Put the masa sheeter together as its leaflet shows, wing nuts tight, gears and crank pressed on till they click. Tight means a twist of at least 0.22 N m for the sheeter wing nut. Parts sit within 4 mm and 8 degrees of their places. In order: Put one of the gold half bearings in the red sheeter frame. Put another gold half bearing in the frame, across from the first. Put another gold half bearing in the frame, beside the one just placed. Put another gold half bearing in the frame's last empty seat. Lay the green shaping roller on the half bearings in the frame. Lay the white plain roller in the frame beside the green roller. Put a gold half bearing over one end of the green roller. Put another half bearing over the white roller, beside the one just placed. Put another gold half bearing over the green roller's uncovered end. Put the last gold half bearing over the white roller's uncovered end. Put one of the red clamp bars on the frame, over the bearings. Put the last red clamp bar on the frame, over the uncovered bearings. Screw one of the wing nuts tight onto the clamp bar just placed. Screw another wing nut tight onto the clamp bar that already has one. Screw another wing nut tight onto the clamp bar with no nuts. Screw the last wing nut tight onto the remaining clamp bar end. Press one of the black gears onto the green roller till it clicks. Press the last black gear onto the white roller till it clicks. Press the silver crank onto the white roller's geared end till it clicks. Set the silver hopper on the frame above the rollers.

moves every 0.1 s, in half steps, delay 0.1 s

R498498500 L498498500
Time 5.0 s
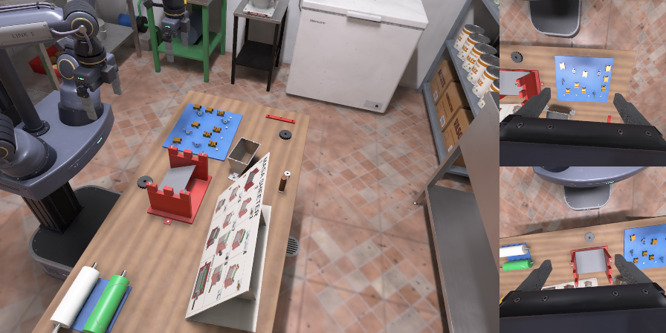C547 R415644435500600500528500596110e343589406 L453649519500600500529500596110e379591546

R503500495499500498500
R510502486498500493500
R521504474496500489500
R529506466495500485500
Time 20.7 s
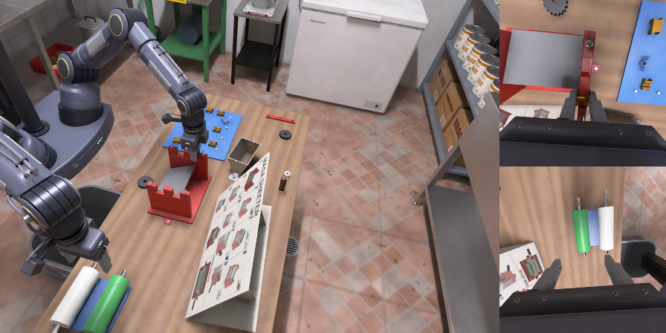C547 R427677334500600500403500526075e362607378 L473706448500600500524500597020e421616498

L500506502
L500506502
hold
L500498502
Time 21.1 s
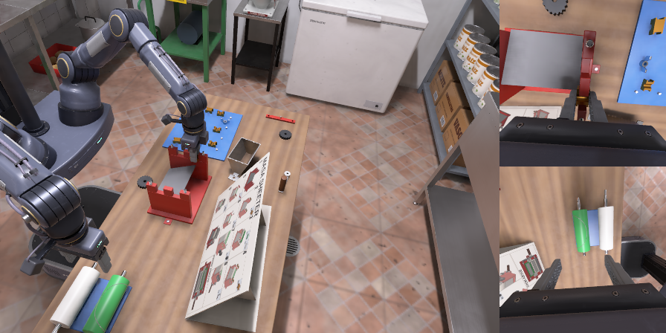C547 R427677334500600500403500526075e363607378 L473706448500600500524500597020e421616498

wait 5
L497500503500500500517
hold
hold
hold
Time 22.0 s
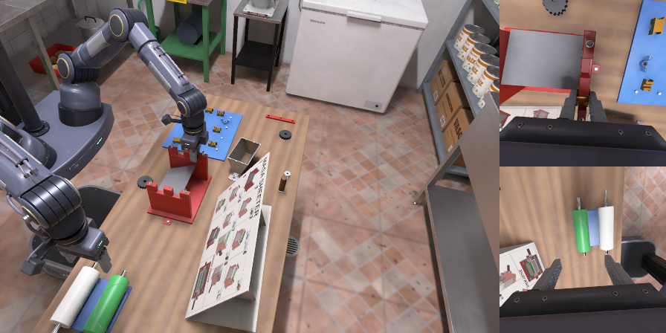C547 R427677334500600500403500526075e362607378 L473706448500600500524499597020e421616498

hold
L500498502
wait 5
L499498504
hold
hold
hold
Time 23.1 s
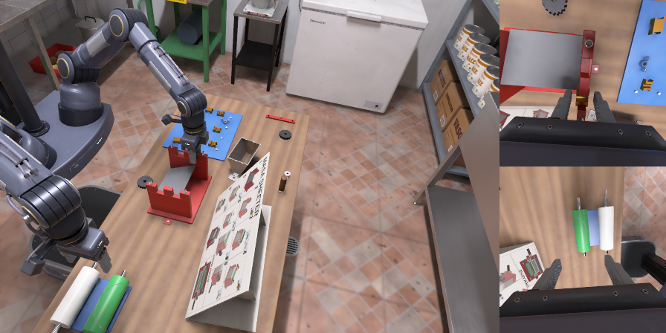C547 R427677334500600500403500526075e362607378 L473706448500600500524499597037e421616498

L498488501
L498474501
L500458502
L499446504
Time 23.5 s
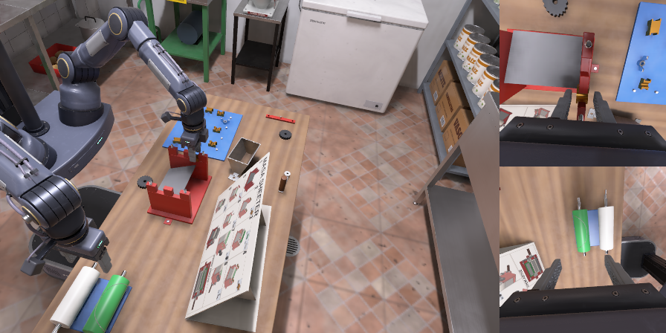C547 R427677334500600500403500526075e362607378 L473702448500600500524499597037e420615499

L500446510498500501500
L504454519
L510466535
L511482548
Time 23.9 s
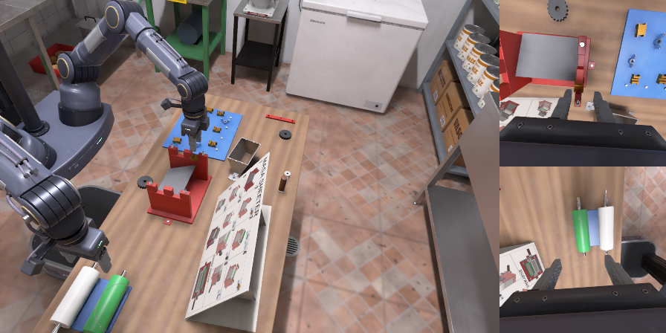C547 R427677334500600500403500526075e362607378 L474692452500600499524501597037e418611503

L514496561
L517502566
L519504568
L519504568
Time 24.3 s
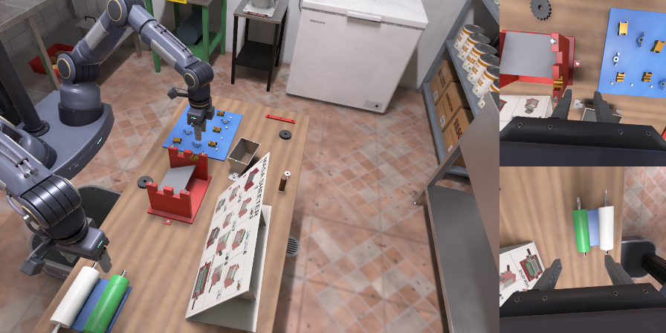C547 R427677334500600500403500526075e362607378 L478692465500600499524501597037e418609510

L517506568
L517510568500498500500
L515520559
L513530550
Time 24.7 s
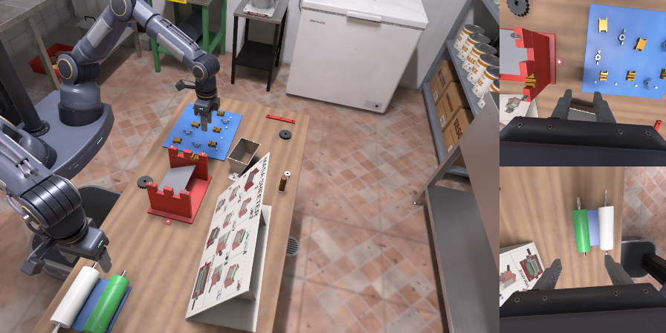C547 R427677334500600500403500526075e362607378 L481695479500600499524501597037e418609517

L509544541
L508554535
L507560532
L507560530
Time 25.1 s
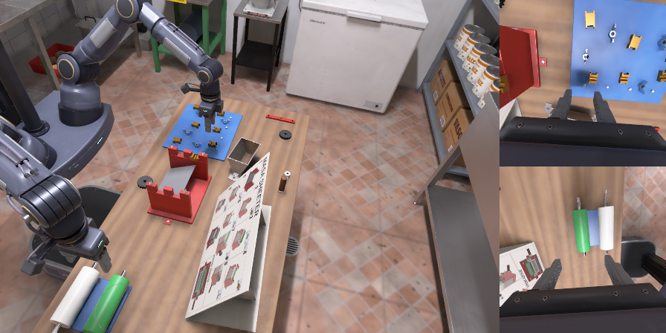C547 R427677334500600500403500526075e362607378 L483706486500600499524501597037e421612520

L506560528
L504560526
L502562519
L502562511
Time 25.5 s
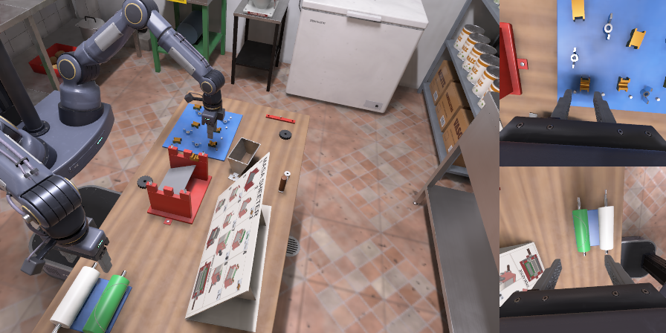C547 R427677334500600500403500526075e362607378 L485719492499600499524501597037e426617521

L499554504
L498546501
L500532502
L500524502
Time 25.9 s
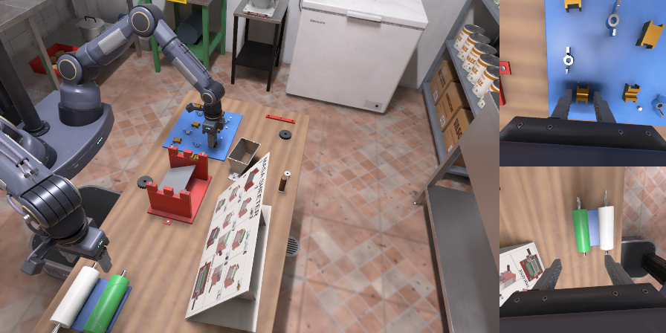C547 R427677334500600500403500526075e362607378 L485730492499600499524501597037e430622520

hold
L498502500
hold
hold
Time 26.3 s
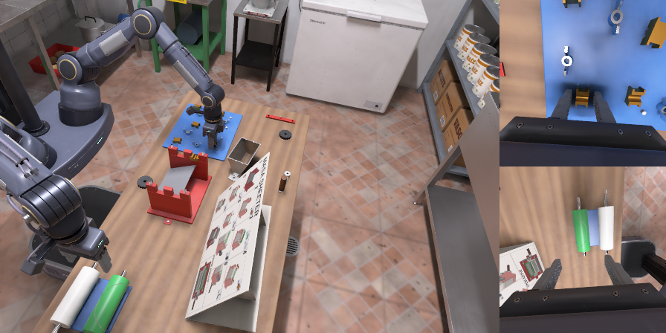C547 R427677334500600500403500526075e362607378 L485731492500600499524501597037e430623519

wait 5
L498498500500500500463
hold
hold
L500500502
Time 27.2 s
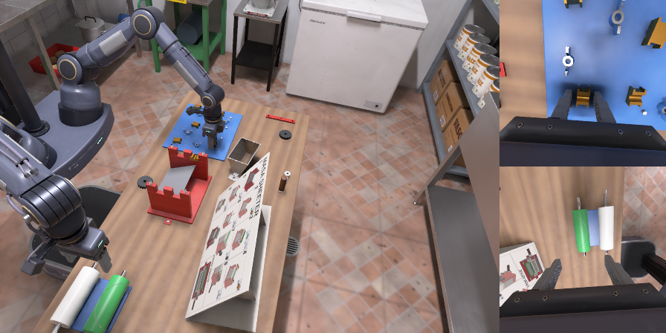C547 R427677334500600500403500526075e362607378 L485731492500600499524501597037e430623519

hold
hold
hold
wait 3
L498488501
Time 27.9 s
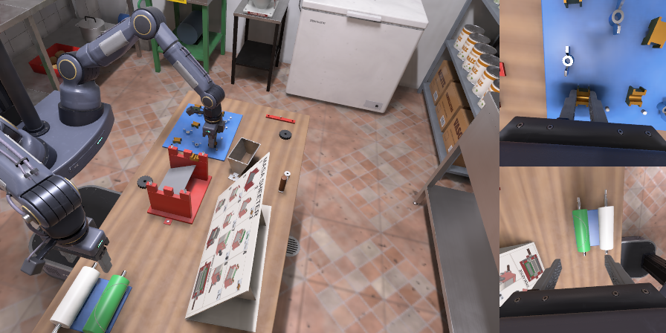C547 R427677334500600500403500526075e362607378 L485731492500600499524501597020e430623519

L498474501
L498458500
L498446500
L497440495502502500500
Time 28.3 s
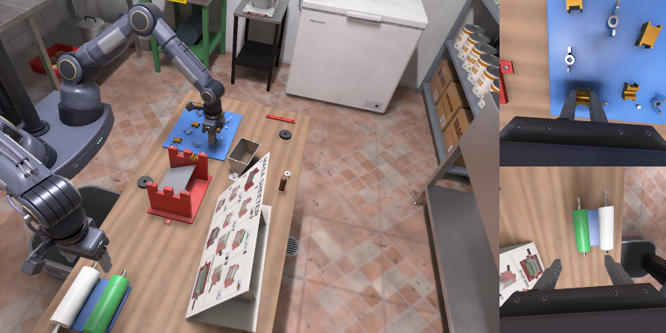C547 R427677334500600500403500526075e362607378 L485723491500600499524501597020e427619520

L495438488
L492438475
L489442469
L488444462
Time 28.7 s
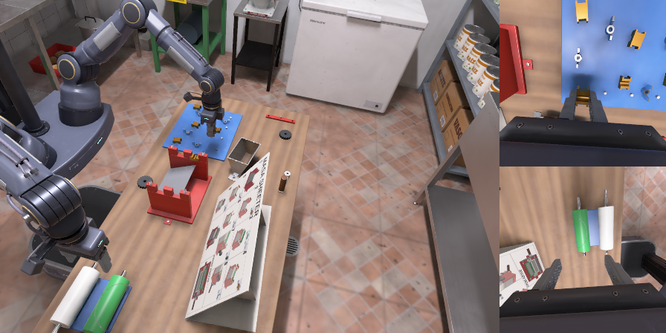C547 R427677334500600500403500526075e362607378 L483711487499600500525500597020e423613519

L489444460
L487446460
L487444458
L487448458
